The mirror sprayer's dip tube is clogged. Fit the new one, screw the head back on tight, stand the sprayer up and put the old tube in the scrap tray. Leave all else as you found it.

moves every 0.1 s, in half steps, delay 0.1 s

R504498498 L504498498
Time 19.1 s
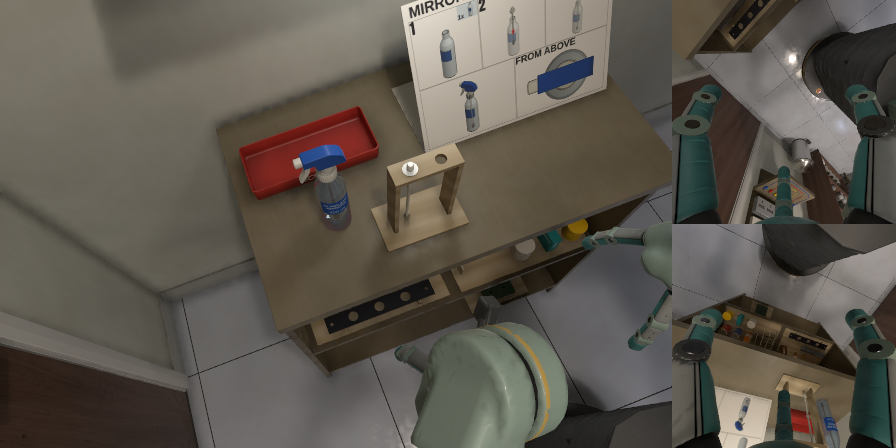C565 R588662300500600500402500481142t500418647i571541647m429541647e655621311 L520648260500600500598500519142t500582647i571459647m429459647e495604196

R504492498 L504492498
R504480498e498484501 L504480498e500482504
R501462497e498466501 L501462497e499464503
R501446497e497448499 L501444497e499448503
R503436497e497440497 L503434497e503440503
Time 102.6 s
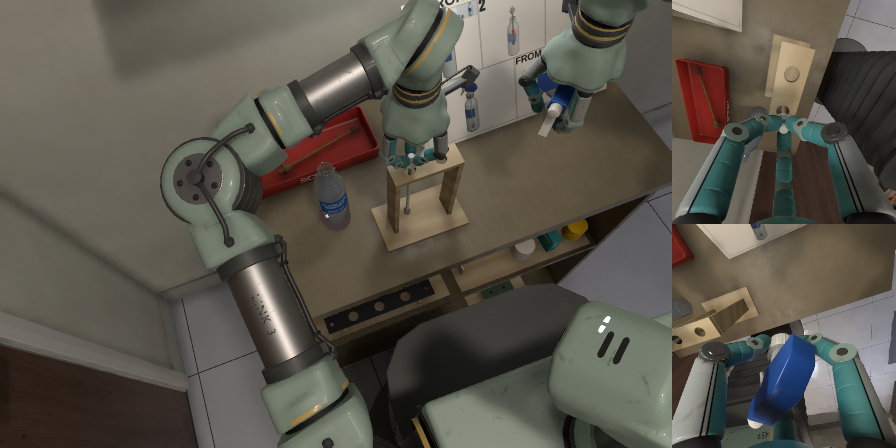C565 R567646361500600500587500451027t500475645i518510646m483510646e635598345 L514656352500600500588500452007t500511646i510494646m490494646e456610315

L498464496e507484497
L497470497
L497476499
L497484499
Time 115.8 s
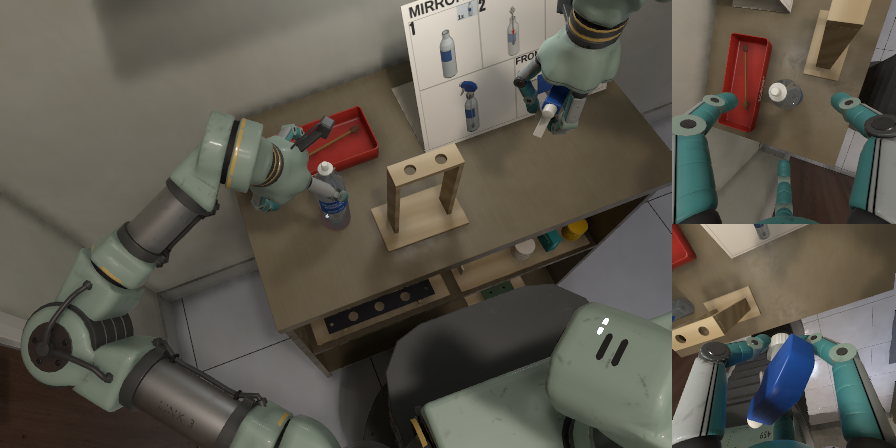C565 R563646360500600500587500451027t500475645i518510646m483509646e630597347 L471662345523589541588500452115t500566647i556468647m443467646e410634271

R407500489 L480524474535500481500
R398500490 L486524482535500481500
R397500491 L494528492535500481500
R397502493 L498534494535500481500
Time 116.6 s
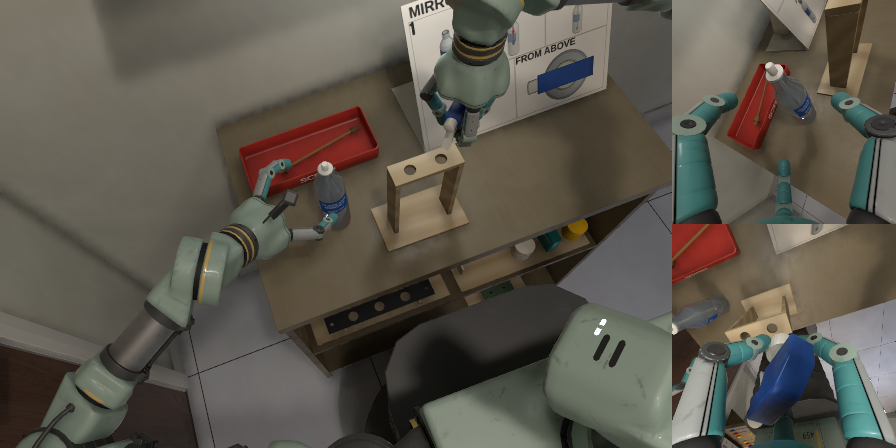C565 R528647358500600499587499451027t500475645i518510646m483509646e595595353 L467674341539557572588500453115t500566647i556468647m443467646e405651240

R403500495 L504558500535502481500
R404500494 L504558500535500481500
R404502493 L504556500535500481500
R402506493 L506554500535502481500
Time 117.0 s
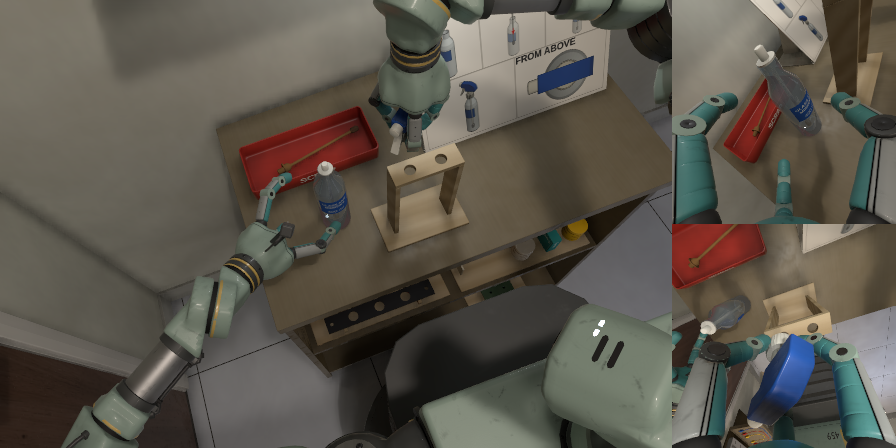C565 R510648357500600499587500451027t500475645i518510646m483509646e578595350 L467683342544536582588500452115t500566647i556468647m443467646e406659232

R400510494 L507554501535502481500
R403516495 L506550504534500483500
R410524497t501530483i469474473m526482481 L511542515531498485500
R422528494t501530483 L513530527525498487500
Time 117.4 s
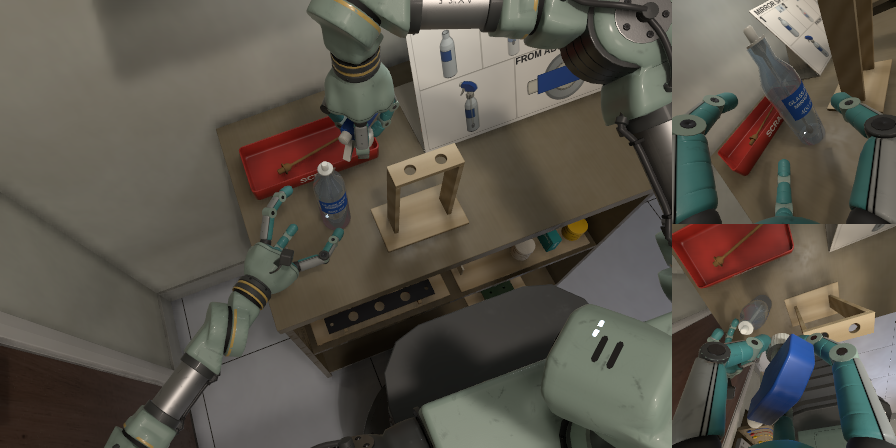C565 R492650357500600499587499451027t500475645i518510646m483509646e560598345 L468692343548513587588500452115t500566647i556468647m443467646e412676228

R437528494t501530483 L519520535518500490500e527560534
R452522494t501530483i468474472 L521512535512500493500e520540537
R474514496t501530483 L518504523507500497500e512522528
R490504496t501530483 L511500511e506512515
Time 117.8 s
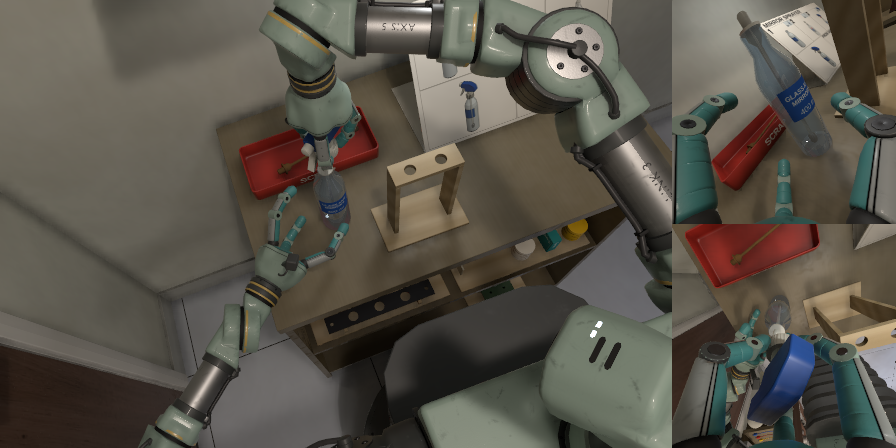C565 R480655356500600499587500451027t500475645i518510646m483509646e549603341 L470696349548501588588500452115t500566647i556468647m443467646e417685233

Rt501530483 Le500502506
Rt501530483
Rt501530483
Rt501530483
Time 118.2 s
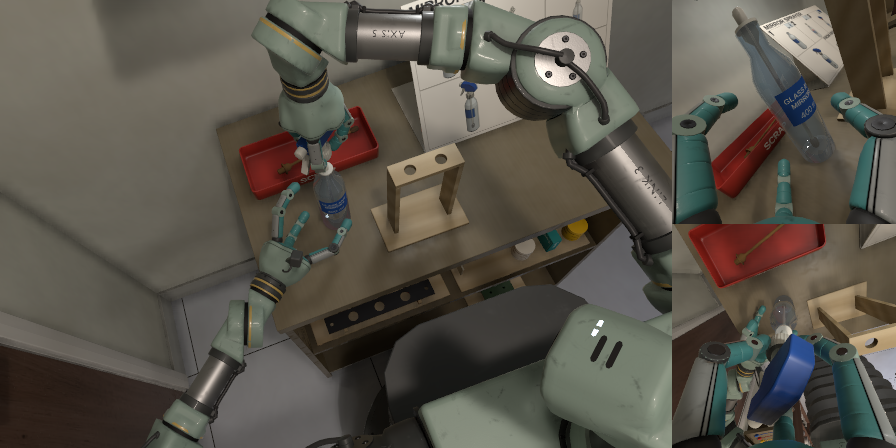C565 R480656356500600500587500451027t500475645i518510646m483509646e549603341 L471696349548500588588500452115t500566647i556468647m443467646e417686233

Rt501530483
Rt501530483 L504496500
Rt501530483 L506496500
Rt501530483
Rt501530483
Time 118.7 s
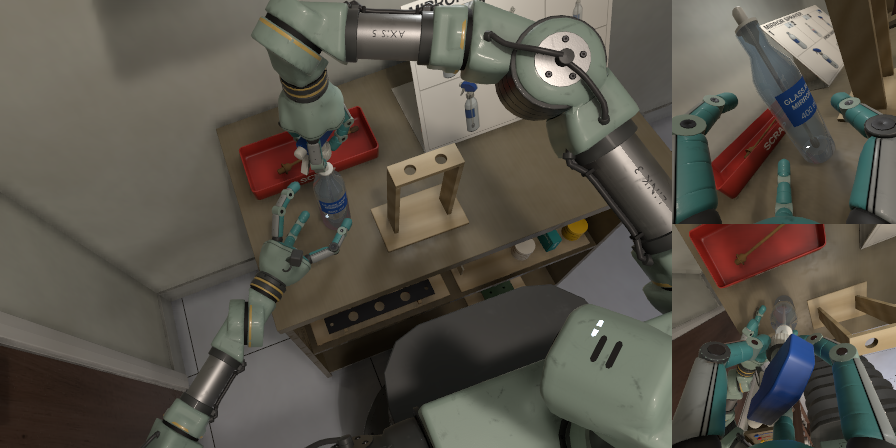C565 R479656356500600500587500451027t500475645i518510646m483509646e549603341 L471696350548500588588500452115t500566647i556468647m443467646e417686233

Rt501530483
Rt501530483
Rt501530483
R504498498t501530483i469474473 L506498504t500494500i496502500m505503500
R504502500t501530483 L514500512
R506506500t501530483 L519502520i496502500m505503500
R506510498t501530483 L523502525i496502500m505503500
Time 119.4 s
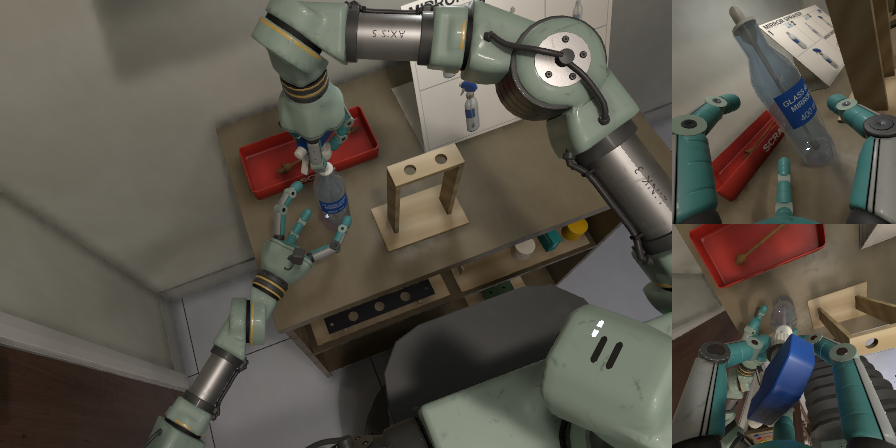C565 R480656356500600500587500451027t500475645i518510646m483509646e549603341 L473696351548500588588500452106t500560647i553469647m447470646e418688235

R506510498t501530483 L523502525i496502500m505503500
R506512498t501530483 L523500525t500499500i496503500m505503500
R506512498t501530483 L520500518t500497500i496503500m505503500
R505510496t501530483 Lt500496500i496503500m505503500
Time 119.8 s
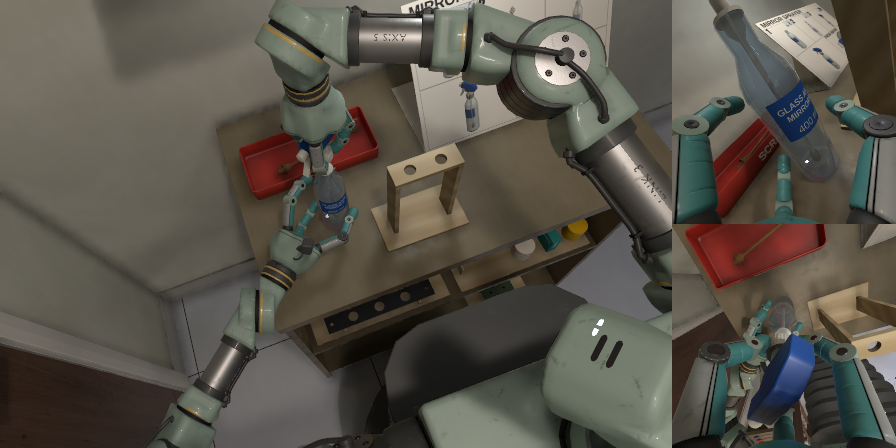C565 R480659356500600500587500451027t500475645i518510646m483509646e550604342 L476697356548500588588500452097t500559647i549472647m453473646e420691240

R505506496t501530483 Lt500496500i495502500m505503500
Rt501530483 Lt500496500i495502500m505503500
Rt501530483 Lt500496500i495502500m505503500
Rt501530483 Li496503500m504503500
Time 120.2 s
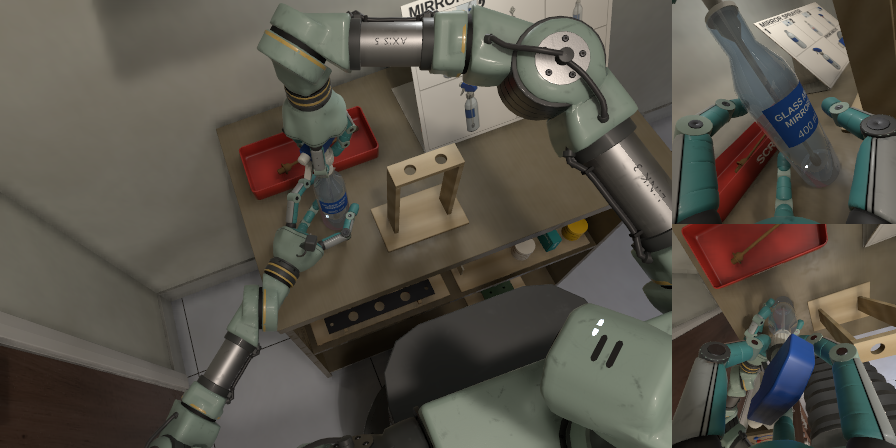C565 R480660356500600500587500451027t500475645i518510646m483509646e550605343 L477697356548500588588500452087t500555647i544474647m458476646e421692240

Rt501530483 Lt500496500i496503500m504502500
Rt501530483 Lt500495500i496503500m504502500
Rt501530483 Li496502500m504502500
Rt501530483 Lt500495500i496502500m504502500
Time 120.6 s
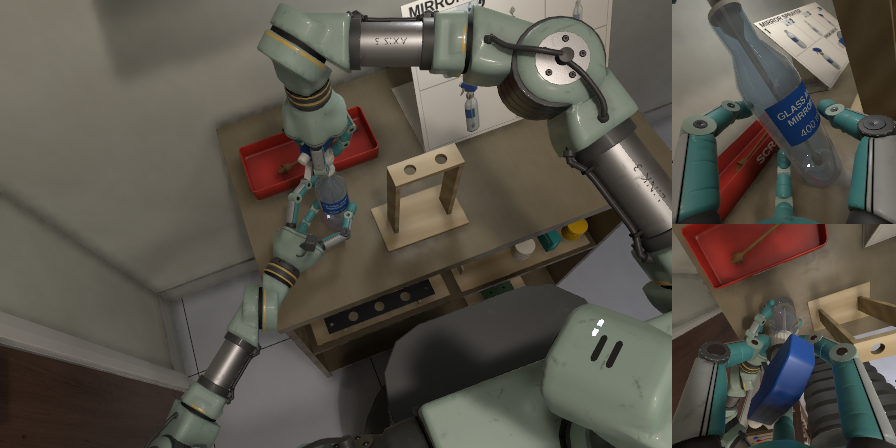C565 R480660356500600500587500451027t500475645i518510646m483509646e550605343 L477697356548500588588500452075t500549647i538478647m463478646e421692240

Rt501530483 Lt500495500i496502500m504502500
Rt501530483 Lt500500499i496502500m500501500
Rt501530483 Lt500501500i496503500m499500500
Rt501530483 Li496503500
Rt501530483 Li496503500
Rt501530483 Li496503500
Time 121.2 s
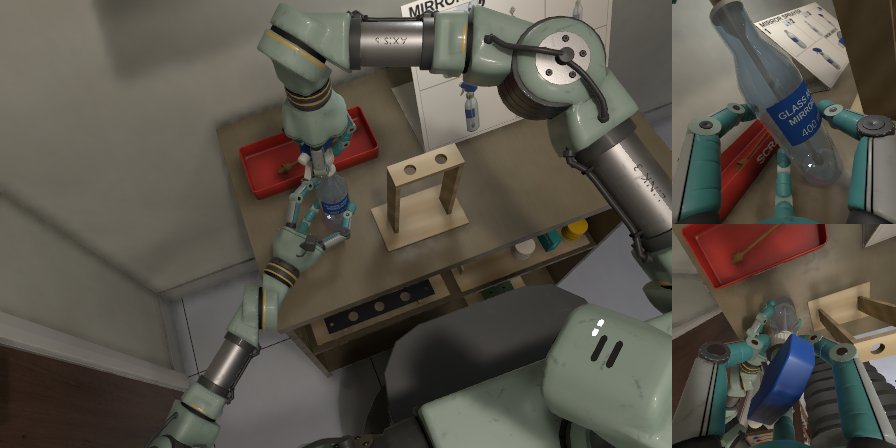C565 R480660356500600500587500451027t500475645i518510646m483509646e550605343 L477697356548500588588500452071t500549647i534480647m463479646e421692240

Rt501530483 Lt500494499i494504498m506504499
Rt501530483 Lt500481496i479513492m522513493
Rt501530483 Lt500469492i467520483m535520485
Rt501530483 Lt500466490i466522481m533521483
Rt501530483 Lt500461487i476523484m523521486
